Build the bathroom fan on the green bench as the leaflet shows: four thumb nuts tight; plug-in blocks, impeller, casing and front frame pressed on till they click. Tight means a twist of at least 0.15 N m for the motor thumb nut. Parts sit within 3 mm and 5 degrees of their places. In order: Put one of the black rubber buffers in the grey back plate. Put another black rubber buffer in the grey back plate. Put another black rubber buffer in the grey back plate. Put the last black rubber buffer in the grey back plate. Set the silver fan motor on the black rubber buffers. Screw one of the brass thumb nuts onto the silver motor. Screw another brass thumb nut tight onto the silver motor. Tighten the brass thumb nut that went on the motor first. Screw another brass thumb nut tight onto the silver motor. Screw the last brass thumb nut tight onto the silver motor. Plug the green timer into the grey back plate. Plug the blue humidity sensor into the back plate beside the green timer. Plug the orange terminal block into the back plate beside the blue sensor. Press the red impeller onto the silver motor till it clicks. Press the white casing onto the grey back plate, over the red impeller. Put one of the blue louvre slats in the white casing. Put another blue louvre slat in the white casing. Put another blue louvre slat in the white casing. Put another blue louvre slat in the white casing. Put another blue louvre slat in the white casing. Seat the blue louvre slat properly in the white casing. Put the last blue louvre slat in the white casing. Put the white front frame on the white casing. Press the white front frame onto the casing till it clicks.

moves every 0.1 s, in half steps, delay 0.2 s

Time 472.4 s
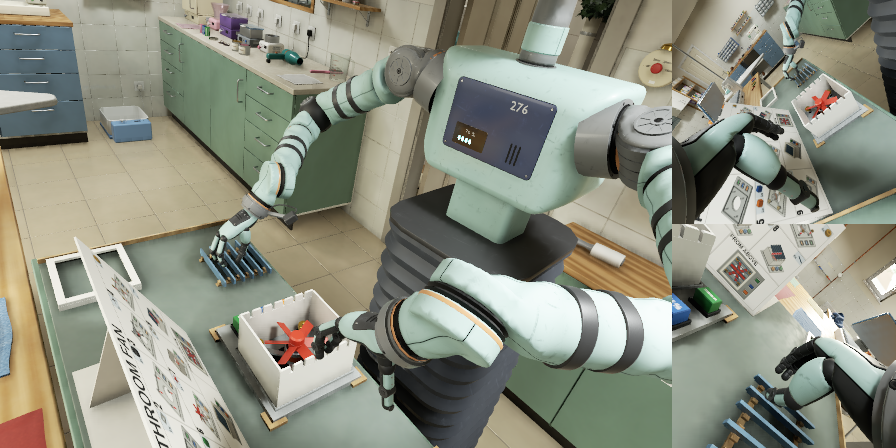C530 R456644449496600497418495443022t512522605i518556605m504556606e496583532 L515599339500600500571500430081t513510603i518411604m503410605e602559329

R474518524503498497500
R489512510
R498508504500500500500
hold
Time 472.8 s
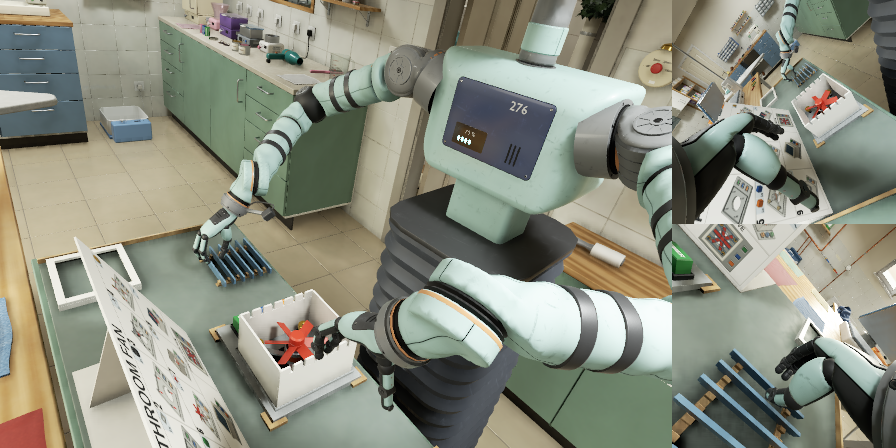C530 R447649456500600500419500441022t512522605i518556605m504556606e492577533 L515599339500600500571500430081t513510603i518411604m503410605e602559329

hold
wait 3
R503496497
hold
hold
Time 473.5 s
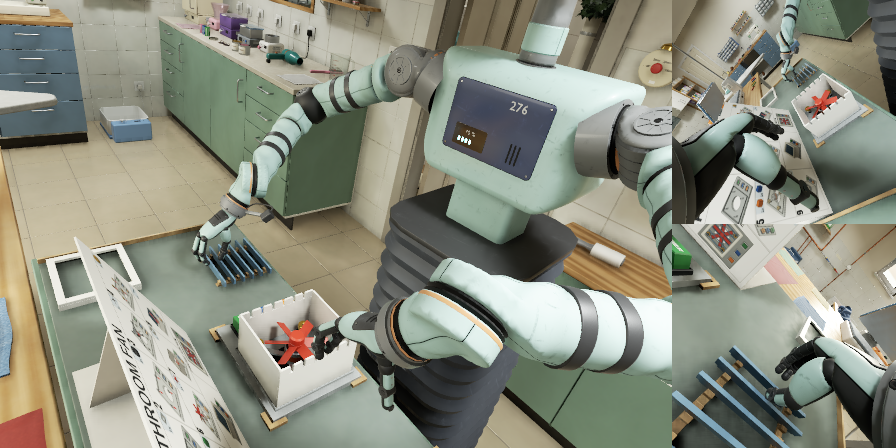C530 R446650456500600500419500441022t512522605i518556605m504556606e492578533 L515599339500600500571500430081t513510603i518411604m503410605e602559329

hold
R502498496t500505500i500496500m500495500
R499500493
R500508496t500501500i500499500m500499500
R503514499t501511497i499494498m500496498
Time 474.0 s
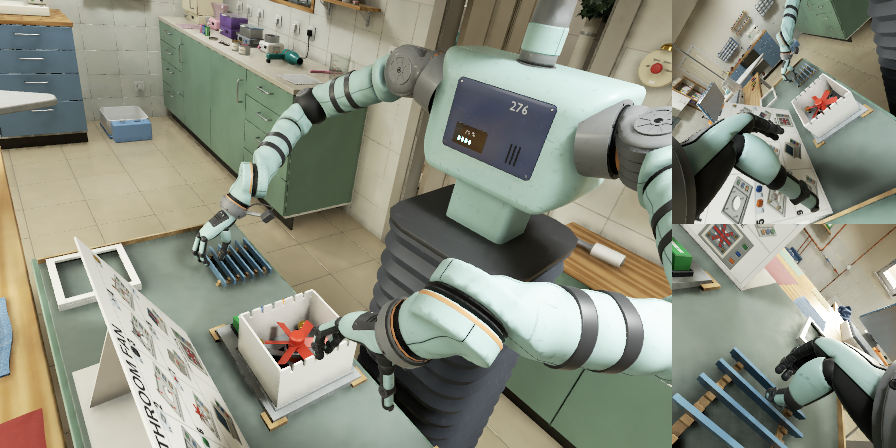C530 R447650455500600500419500441020t512523605i518556605m504555606e492578533 L515599339500600500571500430081t513510603i518411604m503410605e602559329

R502514501t500501500i500498500m500499500
R502512501t501507498i500496499m500497499
R502508501t501513495i500492497m500495498
R502502501t500497501i500501501m500501500
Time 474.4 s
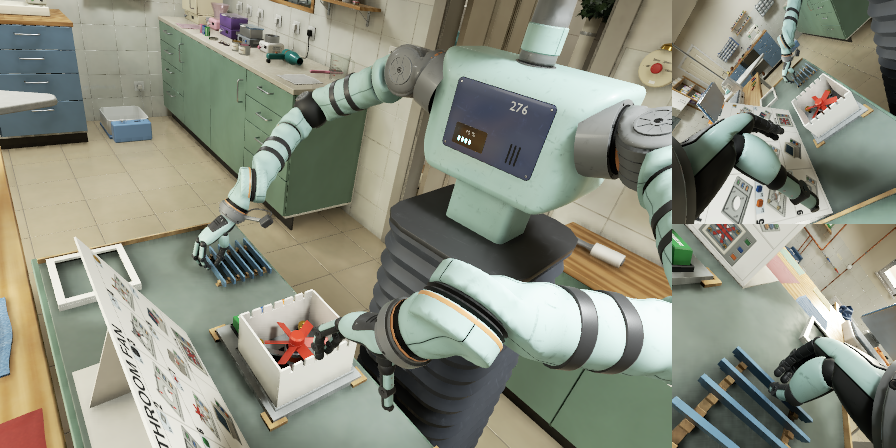C530 R446653454500600500419500441007t513531603i517550604m504551605e492580531 L515599339500600500571500430081t513510603i518411604m503410605e602559329

Rt499493502i500504502
R500498500t499492502i500505502
Rt500496501
Rt500499500i500501500
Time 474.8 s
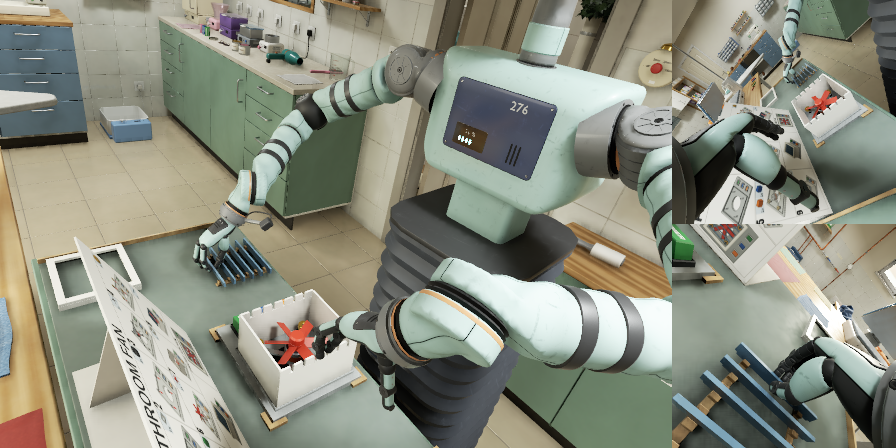C530 R446655454500600500419500441005t513532603i518549604m504549604e493581531 L515599339500600500571500430081t513510603i518411604m503410605e602559329

Rt500504500i500496500m500498500
Rt500506500i500494500m500496500
Ri500494500m500496500
Rt500505500i500493500m500495500
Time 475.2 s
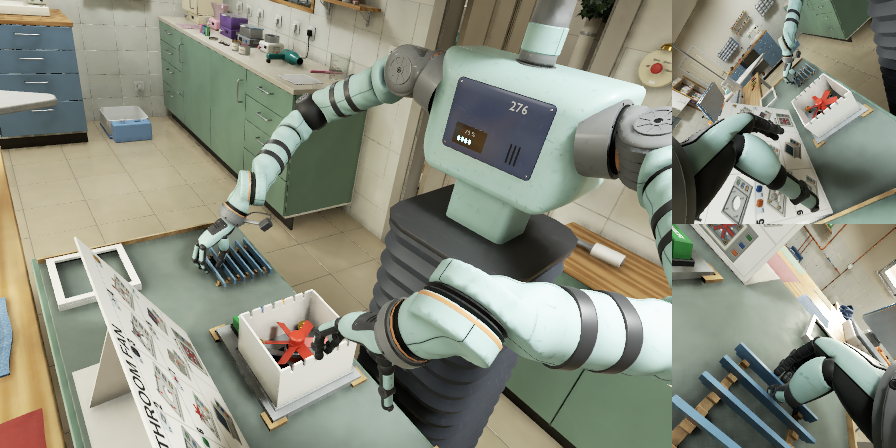C530 R446655454500600500419500441012t513527605i518551606m504551605e493581531 L515599339500600500571500430081t513510603i518411604m503410605e602559329

Rt500502500m500495500
Rt500500499i500498499m500495500
Rt500505499i500496499m500500499
Rt501510497i499495498
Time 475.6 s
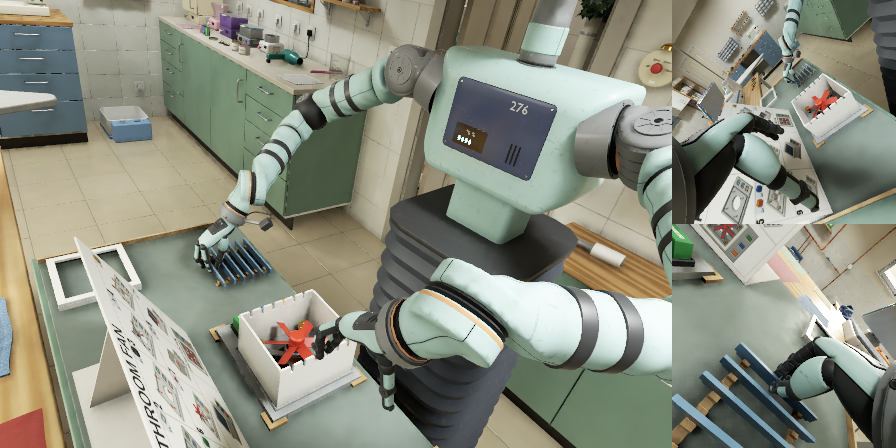C530 R446655454500600500419500441002t513531605i518546606m504546605e493581531 L515599339500600500571500430081t513510603i518411604m503410605e602559329

Rt501514496i499492497m500499499
Ri499491497m500497499
hold
hold
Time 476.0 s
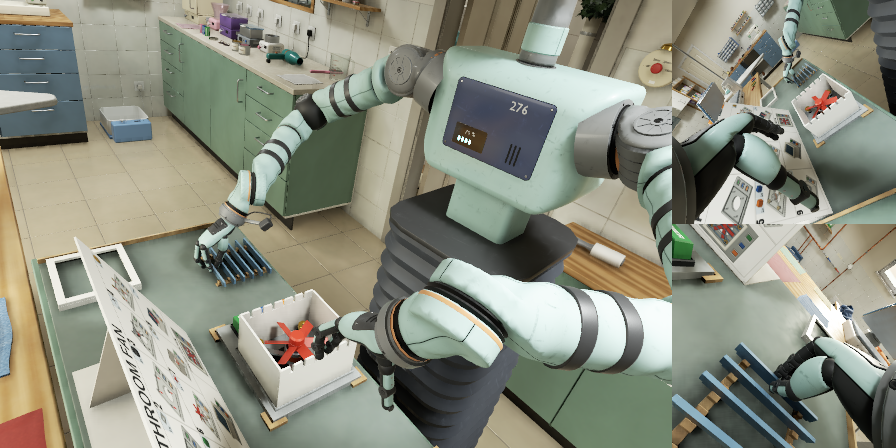C530 R446655454500600500419500441000t512532605i518544606m504546605e493581531 L515599339500600500571500430081t513510603i518411604m503410605e602559329

hold
R505480498
R512462492
R529456480
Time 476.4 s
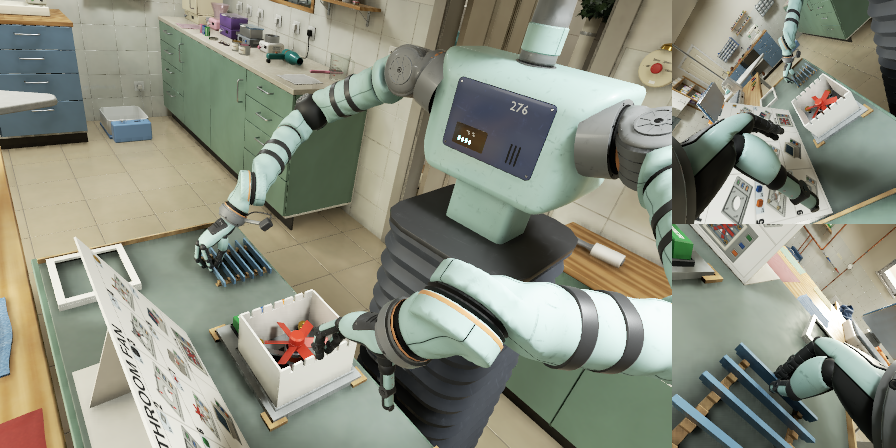C530 R446655454500600500419500442000t512532605i518544606m504545605e493581531 L515599339500600500571500430081t513510603i518411604m503410605e602559329

R547454464
R561452450
R571450442
R575450439
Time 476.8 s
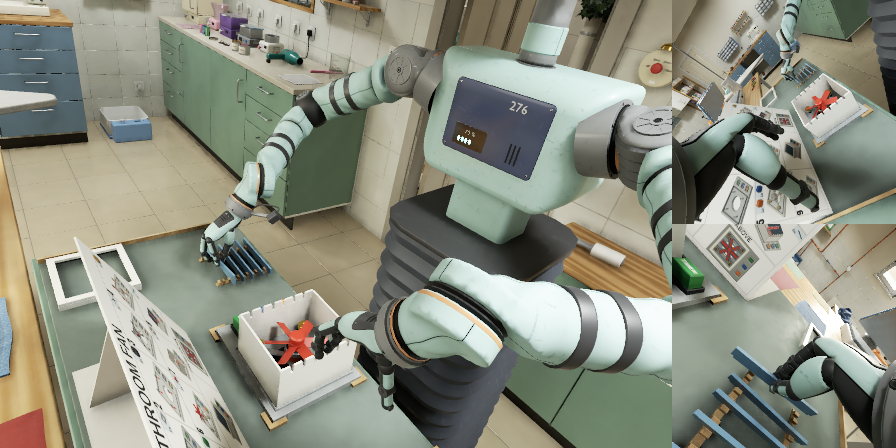C530 R450648451500600500419500442000t512532605i518543606m504546605e492580532 L515599339500600500571500430081t513510603i518411604m503410605e602559329

R576450437e495530456
R575450439e495532447
R575450439e501538439
R575450439t503512495i499493497m500497498e505540430
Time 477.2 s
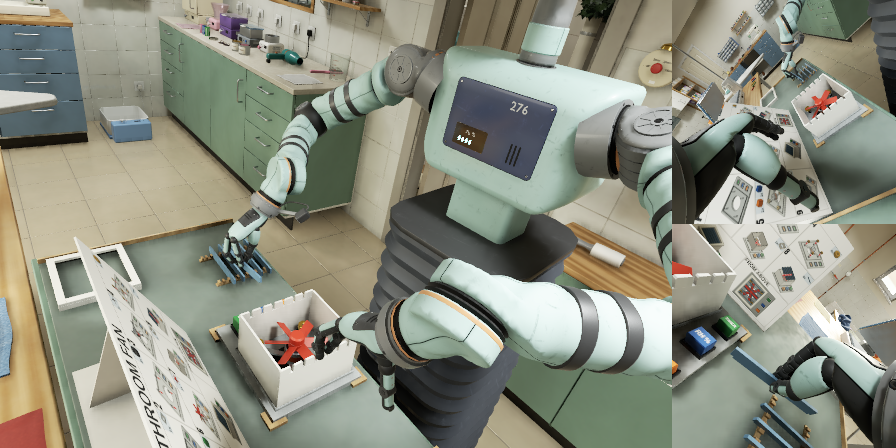C530 R467636437500600500419499442000t512532605i518543606m504546605e493586525 L515599339500600500571500430081t513510603i518411604m503410605e602559329

R575450439e509540421
R574450441e514542412
R577450440e523542403
R575450439e532540396
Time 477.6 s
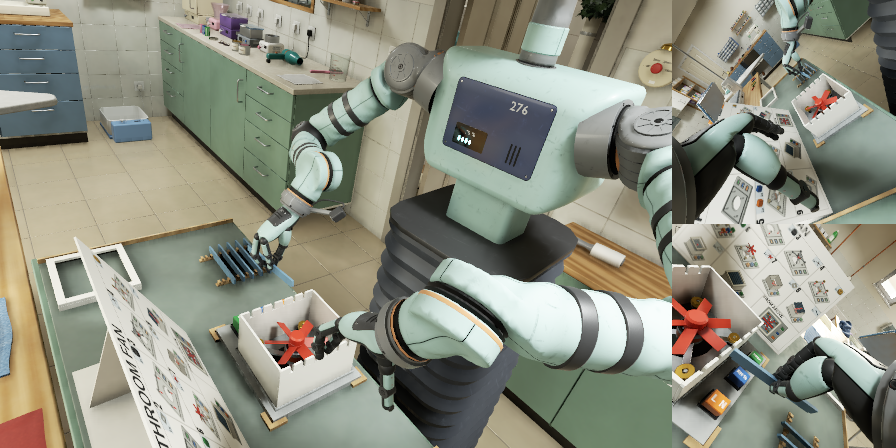C530 R483626423500600499419499442000t512531605i517542605m504545605e494594511 L515599339500600500571500430081t513510603i518411604m503410605e602559329

R574456441e544536395
R573482443i500496498e547528409
R567510447500502500500e539516432
R546538465e514502469
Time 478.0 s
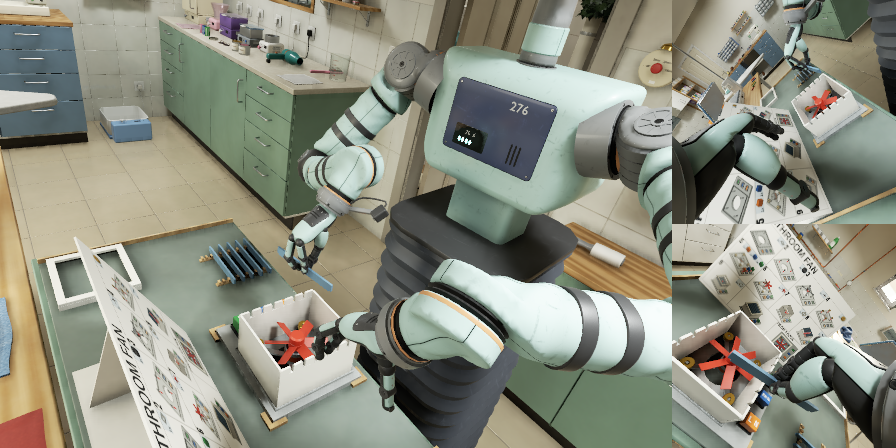C530 R498617411500600499419500442000t511531605i517542605m504545605e501603489 L515599338500600500571500430081t513510603i518411604m503410605e602559329

R522556485
R505554498
R498540504
R500522504
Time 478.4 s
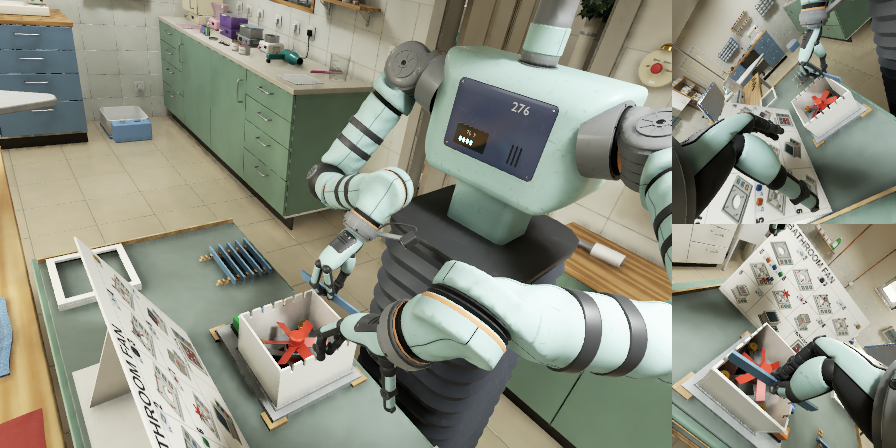C530 R510623401500600500418500442000t512531605i518542605m504545605e505605481 L515600338500600500571500430081t513510603i518411604m503410605e602559329

R501510503
hold
hold
hold
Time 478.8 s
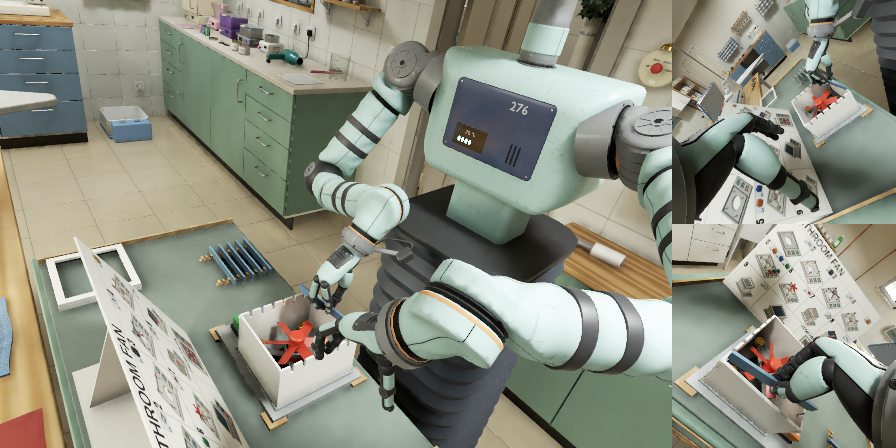C530 R510629401500600500418500442000t512531605i518542605m504545605e504605482 L515599339500600500571500430081t513510603i518411604m503410605e602559329

hold
Rt504514496
hold
R500498504
hold
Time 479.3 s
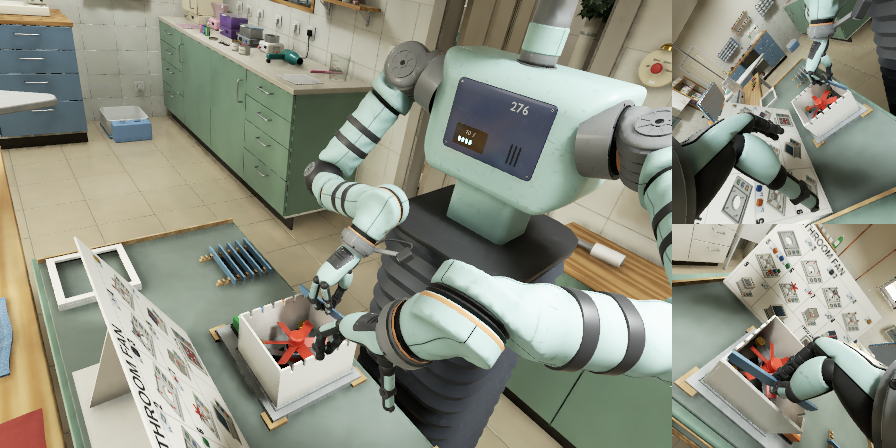C530 R510630401500600500418500442000t512531605i518542605m504545605e504605483 L515600338500600500571500430081t513510603i518411604m503410605e602559329

R500498504
hold
hold
hold
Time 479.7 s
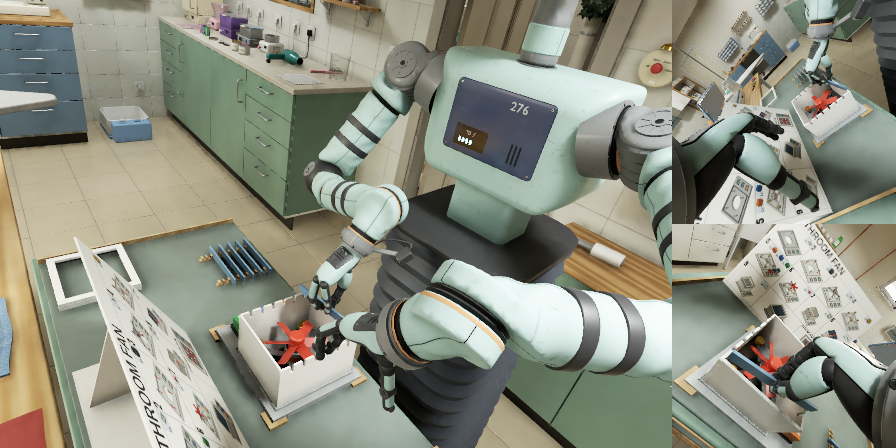C530 R510630401500600500418500442000t512531605i518542605m504546605e504605483 L515600338500600500571500430081t513510603i518411604m503410605e602559329

R500496500499504502500
R500496500498510504500
R499498502497512503500
R499498502497512503500
R500498500497510503500e507502494
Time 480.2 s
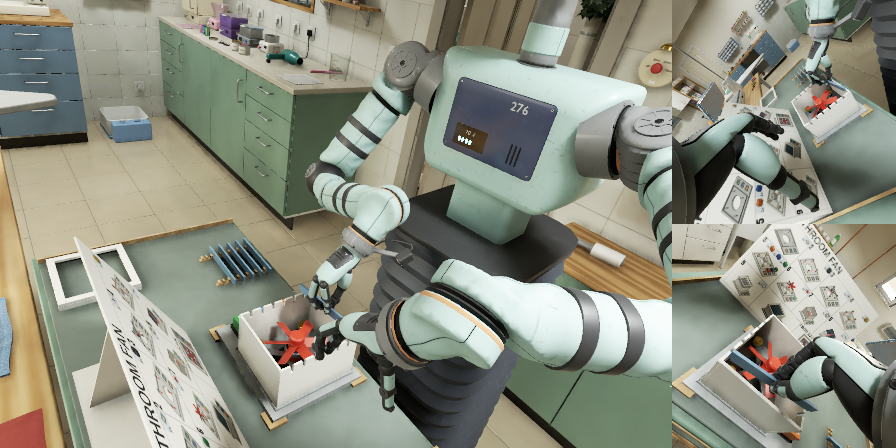C530 R510630401499600499417499444000t512532605i518542605m504546605e505606482 L515600338500600500571500430081t513510603i518411604m503410605e602559329

R499498502497510503500
R499498502497512503500
R499498502497512503500
hold
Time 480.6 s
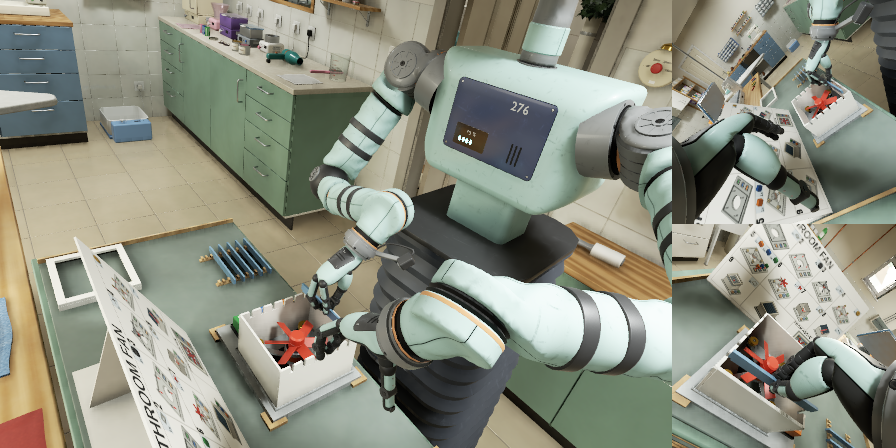C530 R510630401497600497412496452000t512532605i518542605m504546605e508607482 L515599338500600500571500430081t513510603i518411604m503410605e602559329

hold
hold
R500498500
hold
R499500502
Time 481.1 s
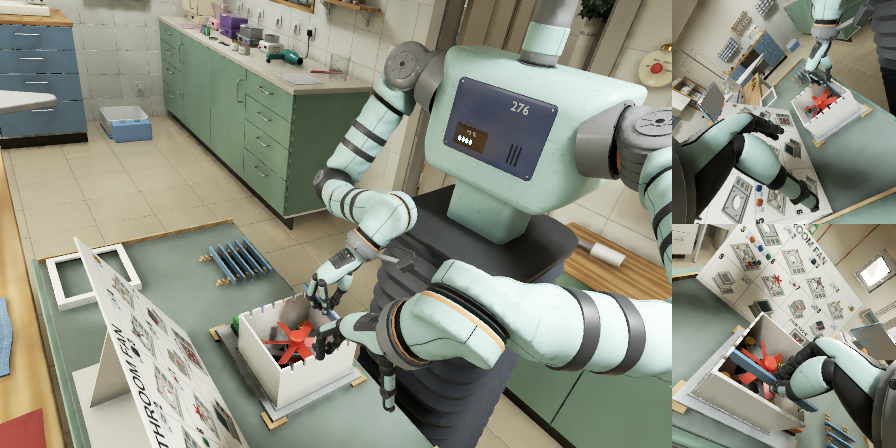C530 R509630400496600496410494457000t512532605i518542605m504546605e510608481 L515600338500600500571500430081t513510603i518411604m503410605e602559329

R501504503
R501508503
R501508503
R501508503
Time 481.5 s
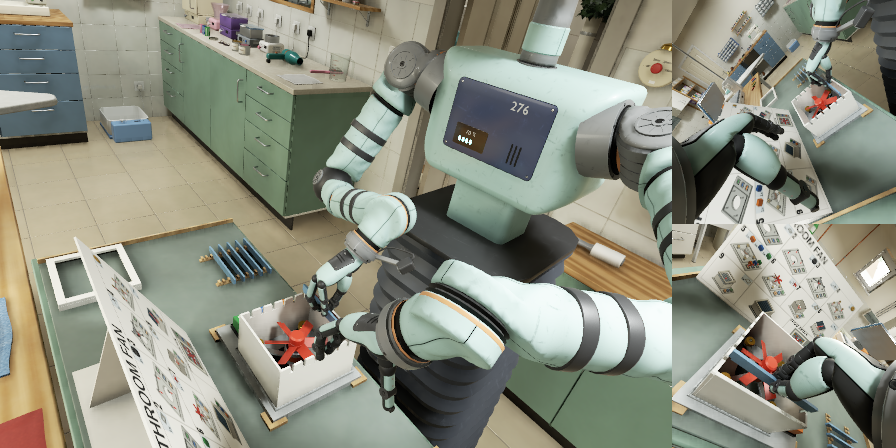C530 R509631400495600496410494457000t512532605i518543606m504546605e510608481 L515600338500600500571500430081t513510603i518411604m503410605e602559329

R501508503
R501508503
R501510503
R499496502
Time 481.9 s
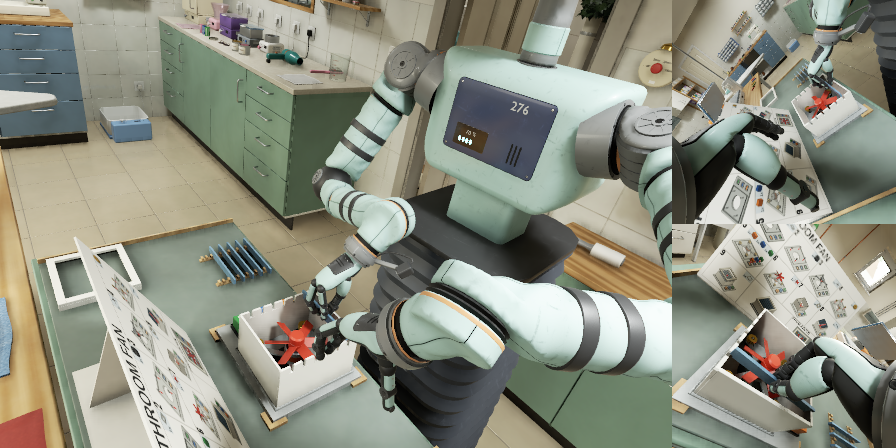C530 R509633400495600495410494457000t512532605i518543606m504546605e509608482 L515599338500600500571500430081t513510603i518411604m503410605e602559329

R499494502
hold
hold
hold
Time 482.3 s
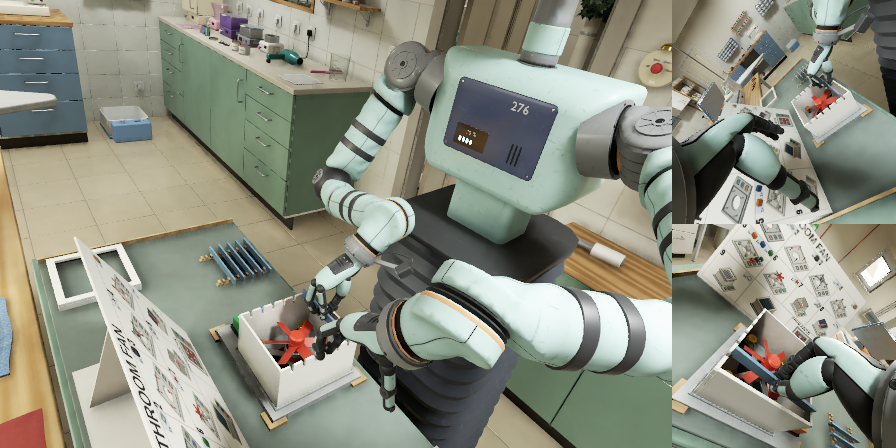C530 R509633400496600496410494457000t512532605i518543606m504546605e509608482 L515600338500600500571500430081t513510603i518411604m503410605e602559329

hold
hold
hold
R503496503502498501500
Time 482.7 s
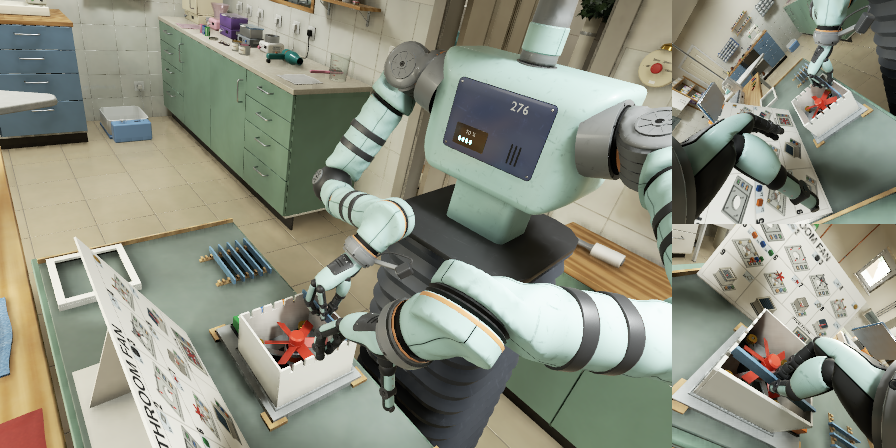C530 R509633400495600496410494457000t512532605i518543606m504546605e509608482 L515599338500600500571500430081t513510603i518411604m503410605e602559329

hold
R503498503500498500500t504514495
hold
R501500503
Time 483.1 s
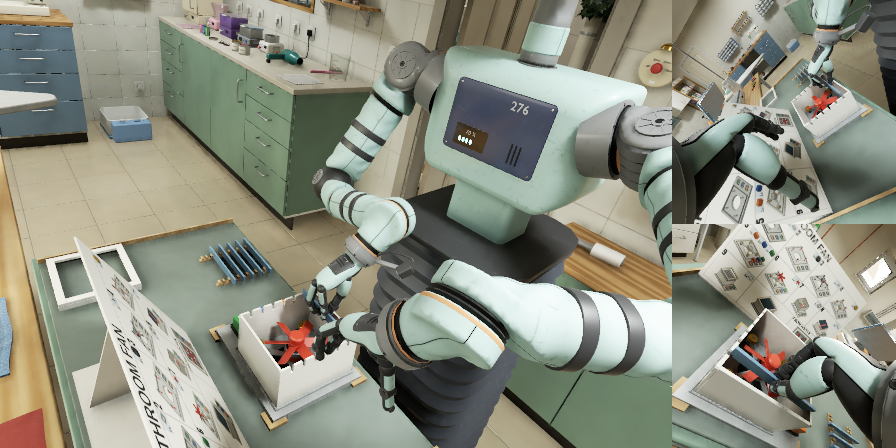C530 R509633400495600496410494456000t512532605i518543606m504546605e510608482 L515600338500600500571500430081t513510603i518411604m503410605e602559329

R501502503
R501504503
R501504503
R501504503
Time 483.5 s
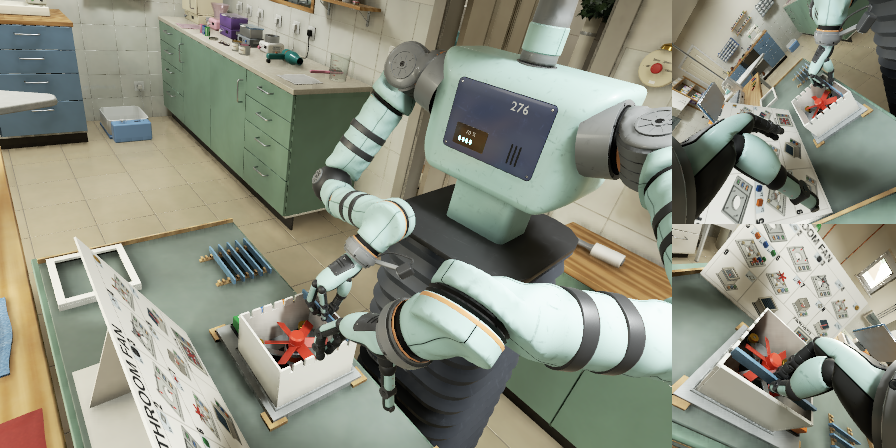C530 R510633401495600496411494455000t513532605i518543606m504546605e509608482 L515599338500600500571500430081t513510603i518411604m503410605e602559329

R501502503
R501500503
hold
hold
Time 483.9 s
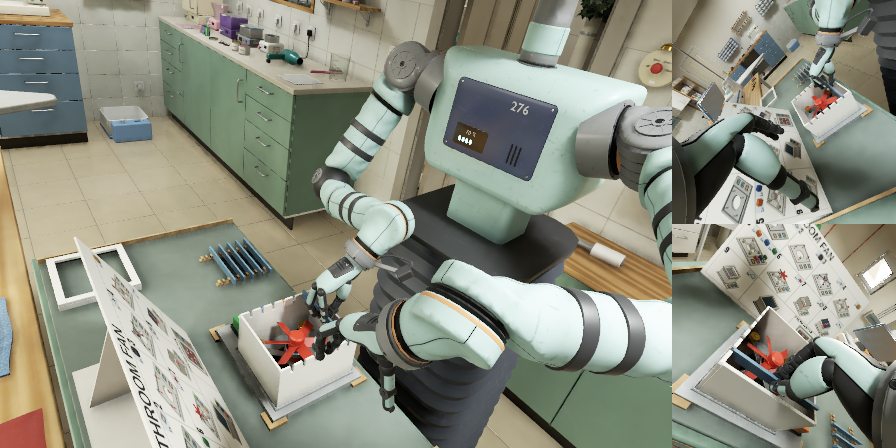C530 R510635401495600496411494456000t513532605i518543606m504546605e509607482 L515600338500600500571500430081t513510603i518411604m503410605e602559329

Rt503512496
Rt501506498i500498499m500499499
Rt500499500i500501500m500501500
Rt500499500
Rt500499500i500502501m500502500
Rt500498500i500503501m500502500
Rt501496500i500506501m500504500
Rt501494499i500512499m500505500
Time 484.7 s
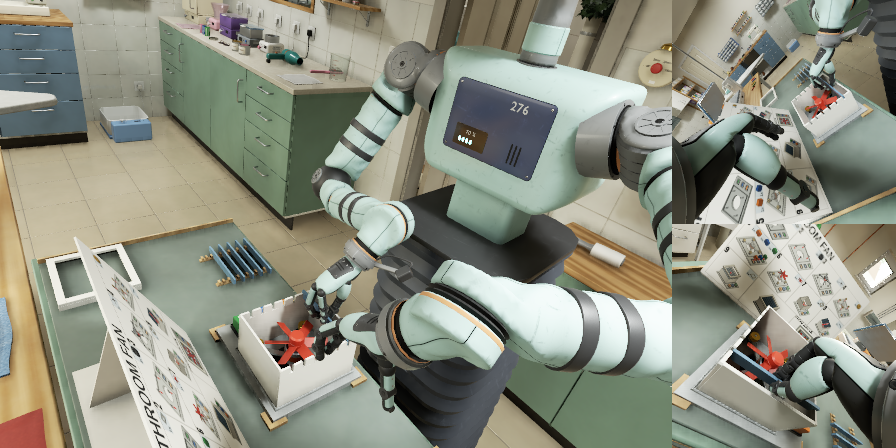C530 R509635400495600496411494456002t512530605i518544606m504547605e509607482 L515600338500600500571500430081t513510603i518411604m503410605e602559329

Rt501493500i500510500m500502501
Rt500492500i500504498
Rt500492501i500499499
R503484503t500492501
